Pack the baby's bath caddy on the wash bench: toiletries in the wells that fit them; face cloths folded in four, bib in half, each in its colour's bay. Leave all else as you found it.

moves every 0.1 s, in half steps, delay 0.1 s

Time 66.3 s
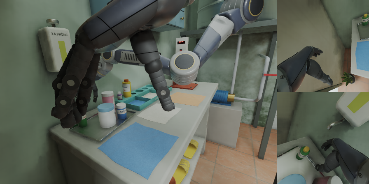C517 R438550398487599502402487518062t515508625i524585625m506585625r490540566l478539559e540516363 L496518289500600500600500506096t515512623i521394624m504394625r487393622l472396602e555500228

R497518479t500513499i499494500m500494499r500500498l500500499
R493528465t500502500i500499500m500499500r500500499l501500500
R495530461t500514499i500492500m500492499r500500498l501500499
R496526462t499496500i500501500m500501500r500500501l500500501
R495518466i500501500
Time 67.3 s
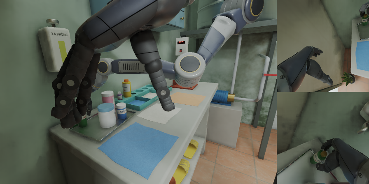C517 R434561383487599503402487518055t515512624i523582626m506582625r490540566l478539560e543518360 L495518289500600500600500506096t515512623i521394624m504394625r487393622l472396602e555500228

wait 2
Rt500505500i500497500m500497500
Rt500513500i500488500m500489500
Rt500513500i500488500m500489500
Rt500511500i500487500m500489500
Rt500503500i500497499m500489500
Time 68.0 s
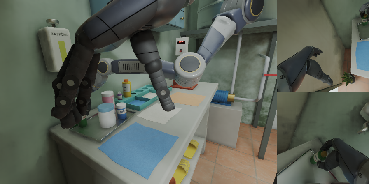C517 R434560384487599502402487518036t515522624i524572626m506573625r490540566l478539560e543518360 L495518289500600500600500506096t515512623i521394624m504394625r487393622l472396602e555500228

Rt501505499i499496499m500499500r500500499l501500499
R503500500t502515496i499493498m500498498r500500497l501500497
Rt502517495
Rt501514496m500496498r500500497l501500497
Rt501515497i499489498m499493498r500500497l500500498
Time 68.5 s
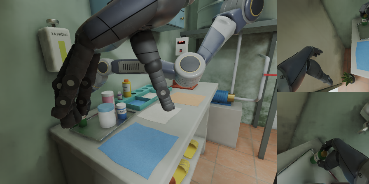C517 R434561383487599502402487518031t515524624i524571626m506570625r490540564l479539557e543518360 L495518289500600500600500506096t515512623i521394624m504394625r487393622l472396602e555500228

R503496503r500500497l500500498
R511484512r500500497l500500498
R522472527
R536464544t502517496r500501497l500501498e505504497
R548458558500502497500t502518495l500501498
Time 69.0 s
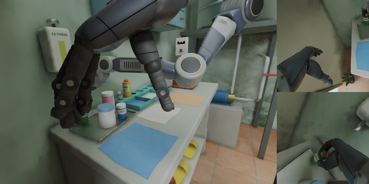C517 R436558386487599502403486518031t515523624i524570626m506569624r490540560l479540554e543519360 L495518289500600500600500506096t515512623i521394624m504394625r487393622l472396602e555500228

R545436545498510493500t502520494i498489497m500493498
R540414524497516492500t503522494i498487497m500492498r499501499l500501499
R537406509498522493500t503523493m500491497l500501499
R543414506498526490500r500501499
R562448517498524490500i498486496r500501499
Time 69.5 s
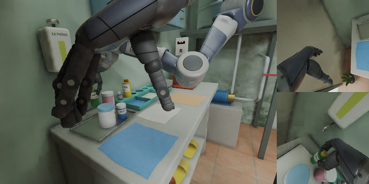C517 R448539396491600502405491529030t515524624i524570626m506569625r490541557l478541552e543517356 L495518289500600500600500506096t515512623i521394624m504394625r487393622l472396602e555500228

R586488530497520492500e523516483
R597508538497518492500e533528486
R599512542498516493500e535530496
R589510557498512496500
R577508573498508496500
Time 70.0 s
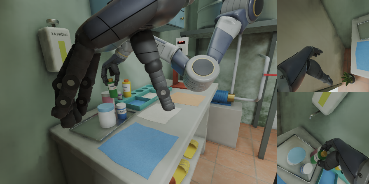C517 R473535405499600500412499547030t515524624i524570626m506569625r490542556l478542551e551523353 L496518289500600500600500506096t515512623i521394624m504394625r487393622l472396602e555500228

R568506581498506496500
R562506581498506499500
R559504581500504500500
R561504582e485504535
R561506585501504498500e480500538
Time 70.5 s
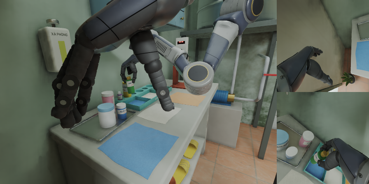C517 R489537425500600499414500552030t515524624i524570626m506569625r490542556l478542551e551526361 L495518289500600500600500506096t515512623i521394624m504394625r487393622l472396602e555500228

R558508588e480498547
R556506591500504500500e479496554
R550508592e478492558
R517512590503502505500e477490554
R477518584506502508500e479488545
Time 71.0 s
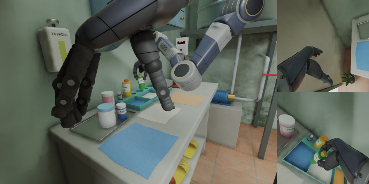C517 R504539450501600500416501554030t515524624i524570626m506569625r490542556l478542551e545525374 L495518289500600500600500506096t515512623i521394624m504394625r487393622l472396602e555500228

R453522578508502509500e482486542
R443524575509500514500e486484541
R450530563508500512500
R463536548508502509500
R480534525
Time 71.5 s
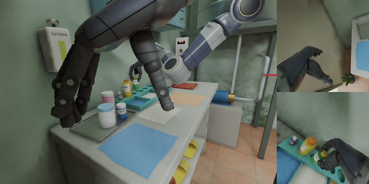C517 R493546472491600505417490554030t515524624i524570626m506569625r490542556l478542551e540521387 L495518289500600500600500506096t515512623i521394624m504394625r487393622l472396602e555500228

R492528506
R497516497
hold
hold
hold
